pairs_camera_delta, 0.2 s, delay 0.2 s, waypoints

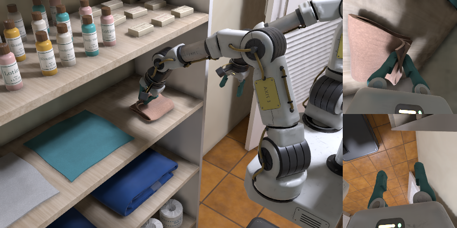R 214 -93 1235, -14 73 67, -77 -50 39, 56. L -92 -52 1172, -39 57 72, -74 -66 13, 4. Camera 1566, 0 -81 -58

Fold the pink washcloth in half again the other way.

R: position x=-1 y=+0 z=+0 | L: position x=+0 y=+3 z=+3 rotation rx=+0.1 ry=+0.0 rz=-0.1 grip=-4
